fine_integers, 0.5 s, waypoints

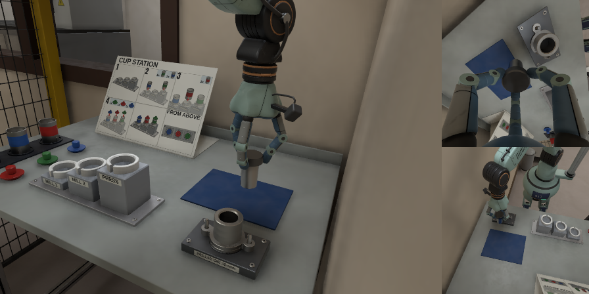R 455 -268 1015, 0 0 -100, -43 90 0, 41, tips 0 -28 146, 25 16 146, -23 13 146. Camera -54 -390 1259, 86 32 -40, 36 -93 5
45488,-26778,101496,-6975,30609,-55,4056,0,-2814,14626,2539,1613,14627,-2298,1343,14585

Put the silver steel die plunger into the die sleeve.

39882,-26175,101943,-6979,30653,-31,2565,0,-298,13464,-462,-388,12827,602,-332,12814
